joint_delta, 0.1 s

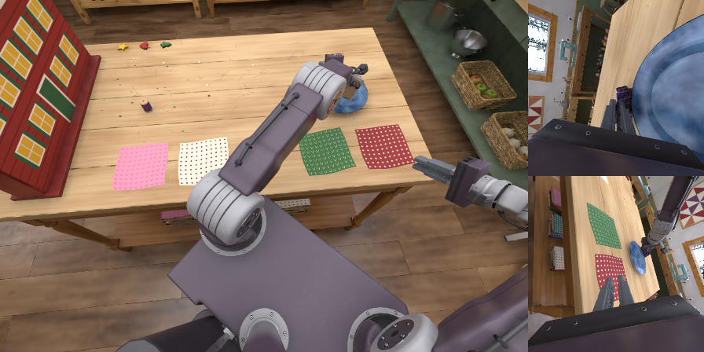R joints 15 54 93 74 64 -40, 531 -81 93, 26 83 -50, 35 40 84, 12. L joints 2 72 59 -95 37 -149, 718 362 62, 62 62 -48, -34 -34 -88, 6. Torso joints 607. Camera -9 40 698, 34 28 -90, 64 -77 0

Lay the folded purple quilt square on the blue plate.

L487494517504508509501
